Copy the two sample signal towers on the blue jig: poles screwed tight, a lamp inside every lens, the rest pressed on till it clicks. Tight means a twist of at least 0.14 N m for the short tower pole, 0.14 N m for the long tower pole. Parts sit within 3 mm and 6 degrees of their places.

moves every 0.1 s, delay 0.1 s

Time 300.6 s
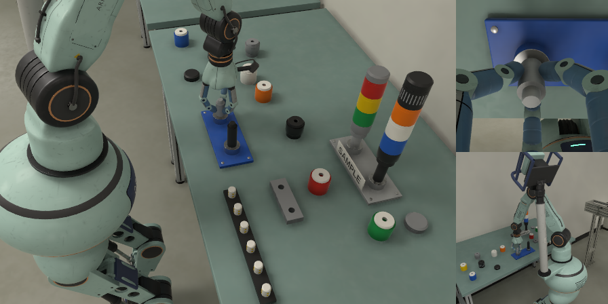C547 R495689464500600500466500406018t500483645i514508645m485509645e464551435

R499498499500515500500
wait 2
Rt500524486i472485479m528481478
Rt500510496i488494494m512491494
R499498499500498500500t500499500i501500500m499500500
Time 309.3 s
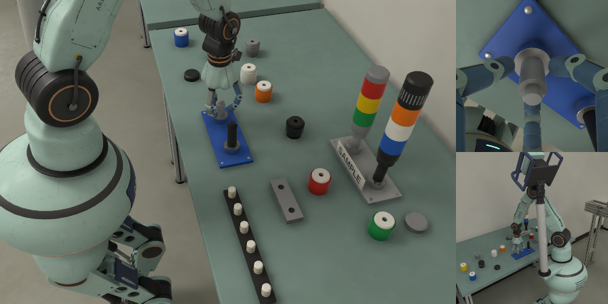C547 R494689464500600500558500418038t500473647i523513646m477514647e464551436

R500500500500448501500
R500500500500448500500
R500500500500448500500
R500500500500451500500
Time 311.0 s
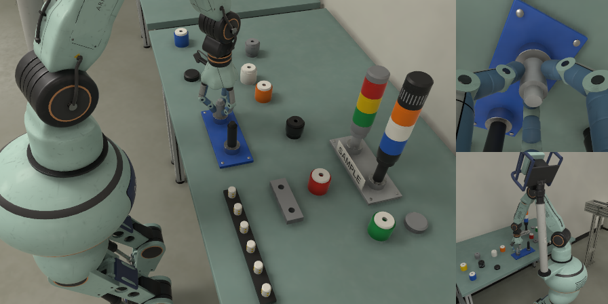C547 R494690464500600500598500520018t500484646i516509646m485508647e464551436

R500499500500517500500
R500499500500531500500
R501498500500537500500i466482474
R501498500500539500500t500523486i469484478m531482476
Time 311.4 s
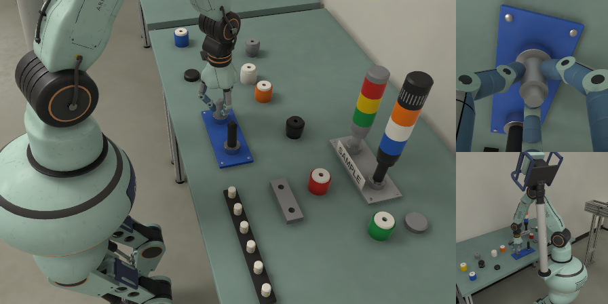C547 R494690464500600499599500489018t500484646i516508646m486509647e464551436

R501498499500539500500
R501498499500539500500t500526484i466483474m534480472
R501498499500539500500t500529481i463482469m536478468
R500498499500539499500t500531479i461481467m537478465
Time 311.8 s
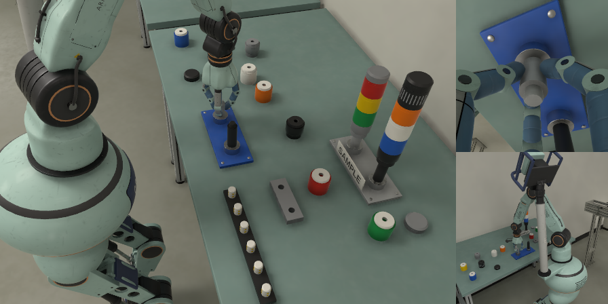C547 R494690464499600499576500435018t500484646i517508646m486508647e464551436

R501498500500539499500i461482467m537478466
R501498499500539500500
R501498499500538500500
R500498499500539500500
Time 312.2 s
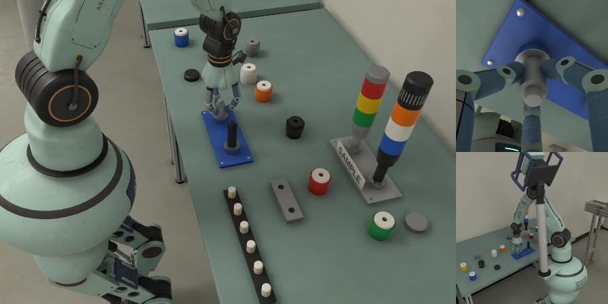C547 R494690465499600500528500404017t500484646i516508646m486508647e464551436

R500498499500539500500
R501499499500539500500
R500499498499539500500
R500499498499536500500
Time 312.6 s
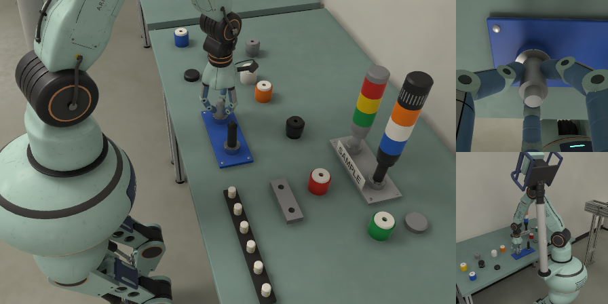C547 R494690465499600500462500407017t500484646i516508646m486508647e464551436

R500499498500522500500
R500499498500508499500
hold
hold
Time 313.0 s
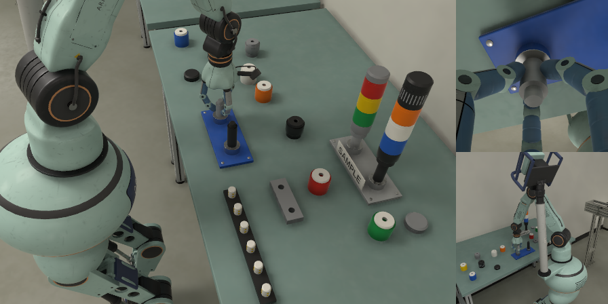C547 R494690465500600500445500417017t500484646i516508646m486508647e464551436

R500500500500500500500
hold
hold
hold
R500499498500499500500t500526484i466483473m534480472
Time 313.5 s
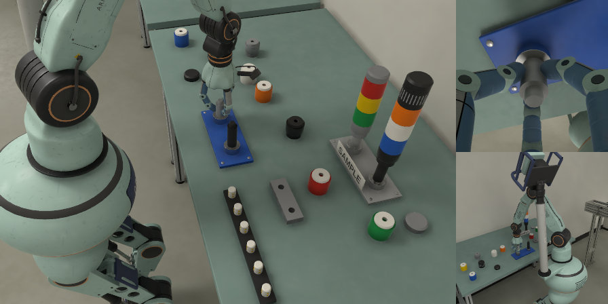C547 R494690465500600500444500417017t500485646i516508646m486508647e464551436

Rt500511494i483493491m516490491
R500499497500499500500t500499500i501500500m500501500
R500499497500495500500t500498500i502501500m498502500
R500500498500477500500t500497500i504503500m497503500
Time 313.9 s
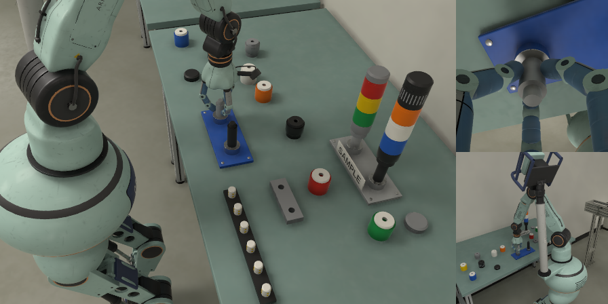C547 R494690465500600500446500416021t500482646i517508646m483508647e464551436

R500500499500458500500t500492500i508506500m492506499
R499500499500448500500t500491499i506504500
R499500500500446500500t500494500i503503500m495503500
R500500500500445500500t500498500m499501500
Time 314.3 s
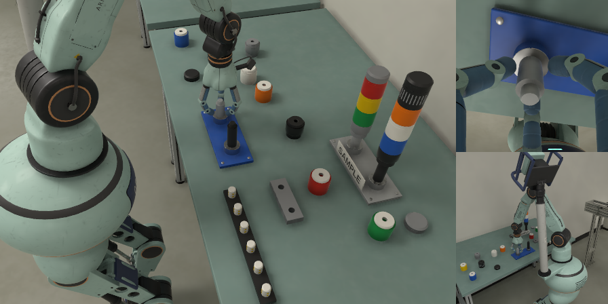C547 R494690464500600500506500400038t500473646i523513646m477513647e464551435

R500500500500445500500
R500500500500445500500t500501500
R500500501500446500500
R500500501500446500500
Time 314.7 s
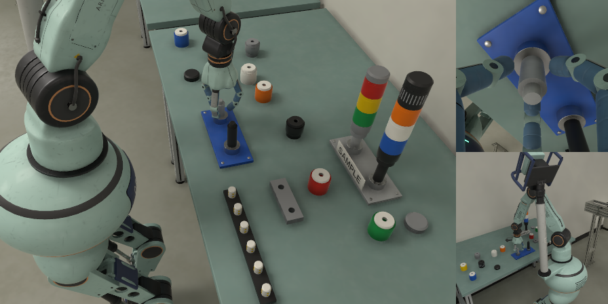C547 R494690464500600500577500437039t500473646i523514646m476514647e464551435

R500500500500445500500
R500500500500445500500
R500500500500446501500
R500500500500446501500
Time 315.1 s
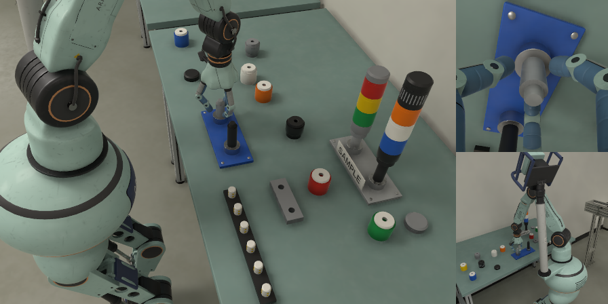C547 R494690464500600500597500524038t500473646i523514646m476514647e464551436

R500499500500445500500
R500499500500446500500
R499499500500449500500
R500500500500468500500
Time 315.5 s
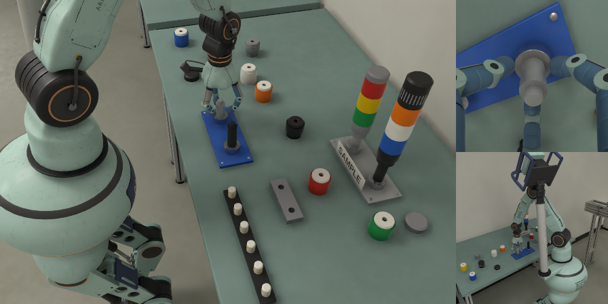C547 R494689464500600500558500582038t500473646i523514646m476514647e464551435

R500500500
hold
R500500500500500500500
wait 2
Rt500505500i496497500m505497500
Rt500511500i490494500m510494500
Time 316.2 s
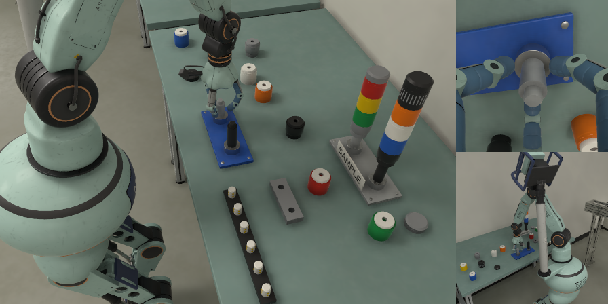C547 R494689464500600500541500591038t500473646i523514646m476514647e464551435

Rt500511500i490494500m510494500
Rt500506500i495497500m505497499
Rt500507496i489494494m512493493
Rt500516490i477487484m524486483
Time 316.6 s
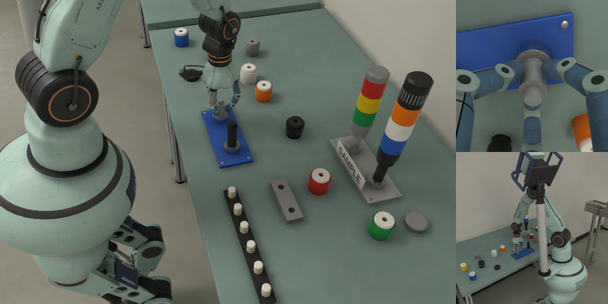C547 R494689464500600500541500591021t500483646i516509647m483510647e464551435

R500500500500503500500t500520487i473484479m529483479
R500499499500517500500i474485481
R500499499500531500500t500519489m527484481
R500499500500538500500t500520488i472486480m528482479
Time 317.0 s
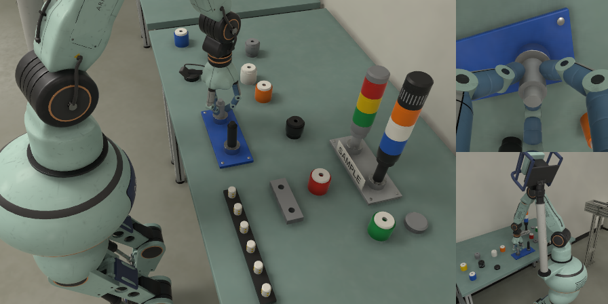C547 R494690464500600500556500583018t500484645i515508646m485510646e464551436

R500499500500540500500t500523486i469484476m531480475
R500499500500540500500t500526483i466483471m533478471
R500499499500539500500t500527482i464482469m535478469
R500499499500540500500m534478469
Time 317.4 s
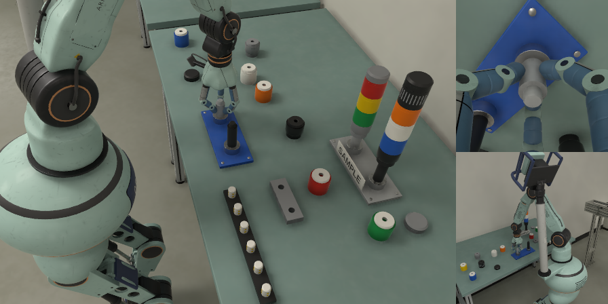C547 R494690465500600500596500530018t500484645i515507645m485510646e464551436

R500499499500539500500i464482470
R500499499500539500500
R500499499500540500500
R500499499500540500500
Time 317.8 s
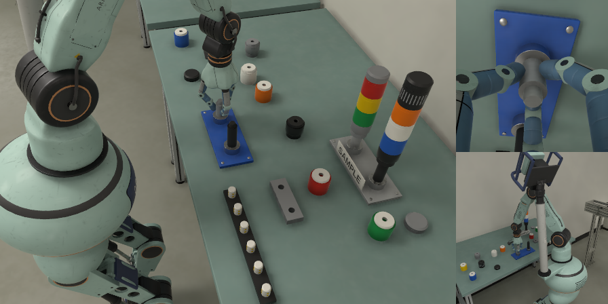C547 R494690465500600500597500478018t500484645i515507645m486510645e464551436

R500499498500539500500
R500499498500540500500
R500499498500540500500i464484469m533477470
R499500498500540500500
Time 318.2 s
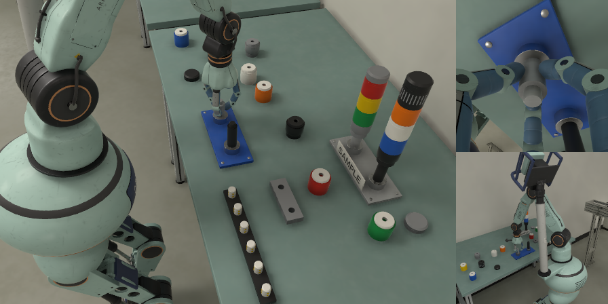C547 R494690465500600500568500426018t500484645i516507645m486510645e464551436

R499500498499539500500
R499500498499539500500
R499500498500539500500
R499500499500540500500
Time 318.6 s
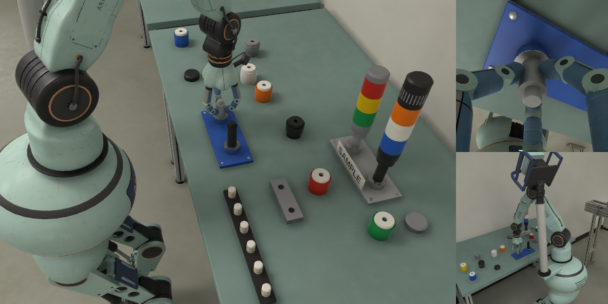C547 R494690465500600500515500401018t500484645i516506645m486510645e464551436

R499500499500538500500i462487470m531475471
R500500499500529500500
R500500498500520500500i459490469m527473472
R500500499500493500500
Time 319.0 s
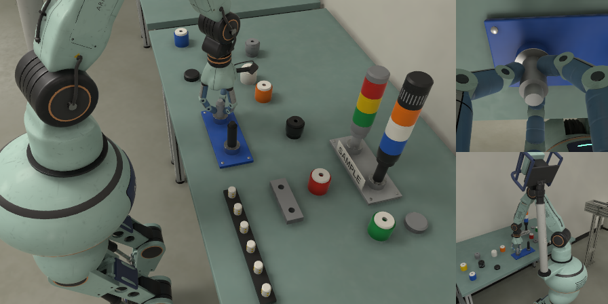C547 R494690465500600500467500405018t500484645i519503645m490512645e464551436

Rt501527482i458492469m526471472
hold
R500500500
Rt501527482i458491469m527472472
Rt501517490i471491482m520484485
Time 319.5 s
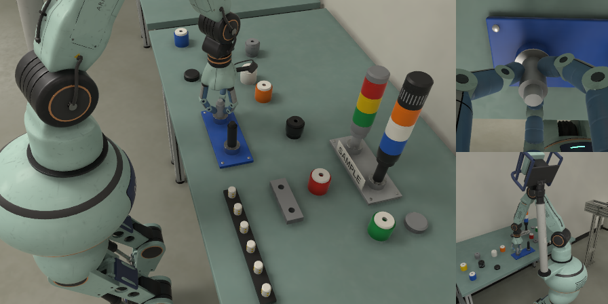C547 R494690465500600500477500403018t500484644i518504645m488511645e464551436

R500499499t500503499i495499498m504496498
R500498499t500498500i501501500m499500500
Rt500497500i503502500m497501500
R500496500500495500500t500493500i506505500m491504500
R500488500500480500500t500478500i517514500m478510500
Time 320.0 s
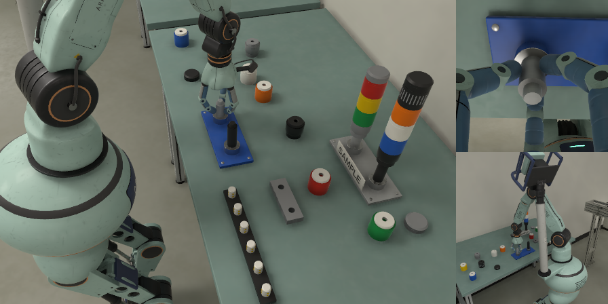C547 R494689465500600500477500403024t500480645i521505646m486512646e464551436

R499478501500468500500t500480501i514513501m481508501
R499469504500464500500t500488501i509510501
R502469513500463500500
R508478529500463500500m498500500
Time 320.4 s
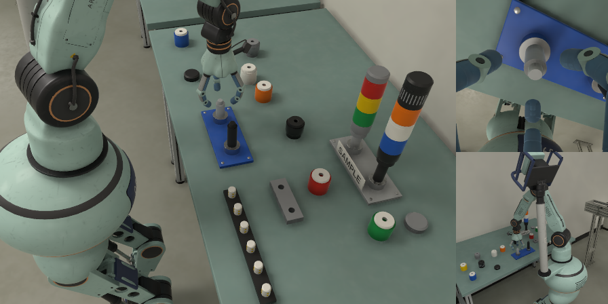C547 R494677467500600501531500405063t500460646i534519647m466520646e456545431

R513487542499463500500
R515493548499463500500
R515495548500463501500
R515497547501463501500
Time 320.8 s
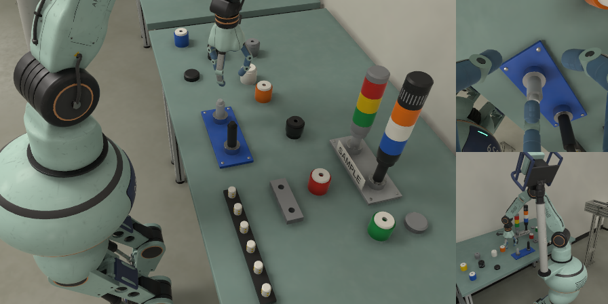C547 R499673484500600499572499431064t500460646i534519647m465520646e458548437

R517500548501463500500
R517502549501463500500
R516503550501463500500
R515504550501463499500
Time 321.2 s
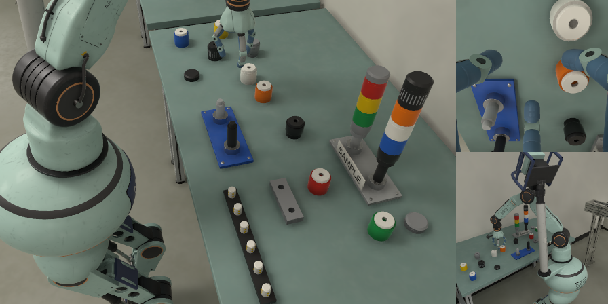C547 R506673505499600500598501481064t500460646i534520647m465520646e463557449

R514505549501463499500
R515506549501463500500
R517506550500463500500
R518508549500463500500
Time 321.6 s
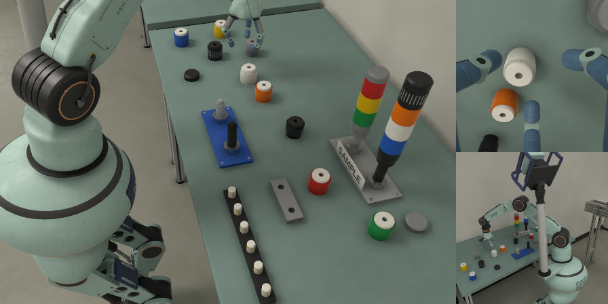C547 R513675527499600499593501536064t500460646i534520647m465520646e468571462

R516509547501463499500
R513510541502463499500
R510511532501463500500
R506512520501463500500
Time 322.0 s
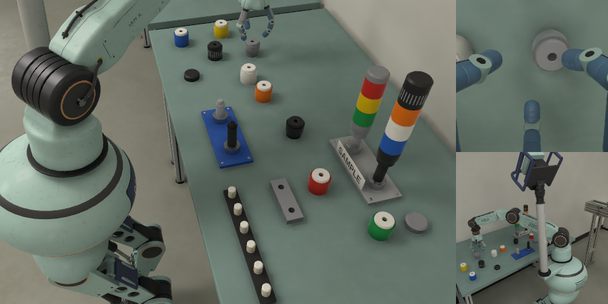C547 R519679546500600499560501580064t500460646i534520647m465520646e471594475

R503510511501469499500
R501504504501483499500
hold
hold
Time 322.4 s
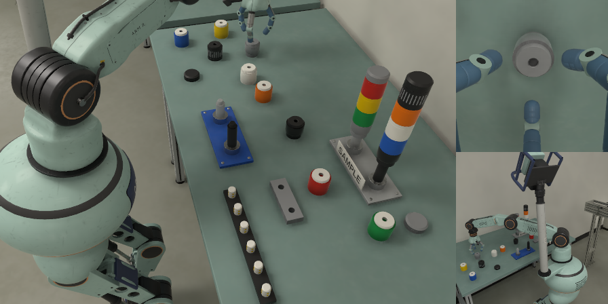C547 R520682550500600500527500596064t500460646i534520647m465520646e472606479

hold
R500509501
R500518501
R501524500
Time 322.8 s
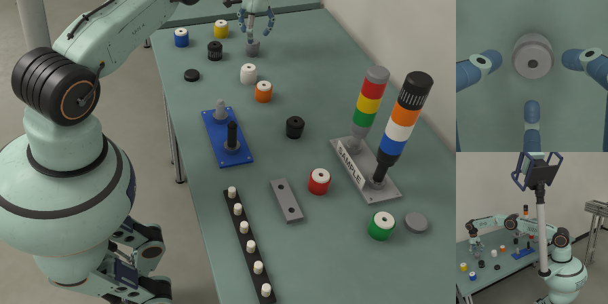C547 R520685550500600500528500596064t500460646i534520647m465520646e472606479

R502523499
R501519499
R500513499
R500507500
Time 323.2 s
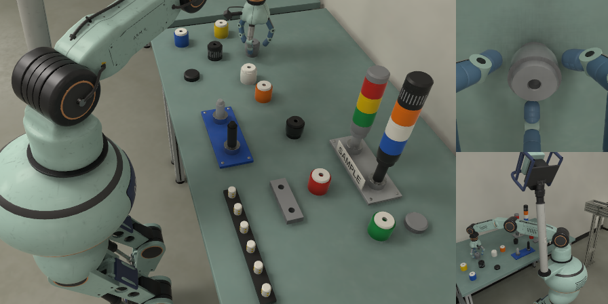C547 R521694550500600500528500596064t500460646i534520647m465520646e473612480

R500503500
hold
hold
Rt500505500i495498500m504498500
hold
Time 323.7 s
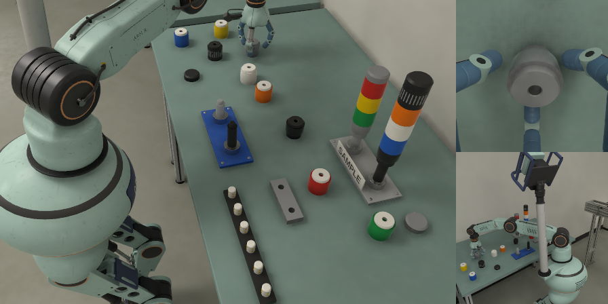C547 R521695550500600500528500596064t500460646i534520647m465520646e473612480

Rt500505500i495498500m504498500
Rt500505500i496497500m504498500
Rt500505500i496497500m504498500
Rt500505500i495497500m504498500
